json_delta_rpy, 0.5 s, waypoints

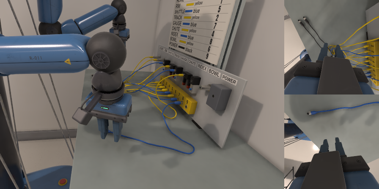R 384 -201 86, 5 22 -98, 98 -22 0, 25. L 337 399 206, 6 29 -95, 97 -23 -1, 27. Base. Camera 430 -582 362, 6 92 -38, 99 -1 12

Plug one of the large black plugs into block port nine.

{"right": {"position": {"x": -17.9, "y": 6.0, "z": -4.0}, "rotation": {"roll": -0.9, "pitch": 0.2, "yaw": 4.6}}, "left": {"position": {"x": -113.4, "y": 104.6, "z": -30.6}, "rotation": {"roll": 3.3, "pitch": 1.3, "yaw": 27.8}}, "base": {"forward": 0.1, "left": 0.0, "turn_left": 0.0}}
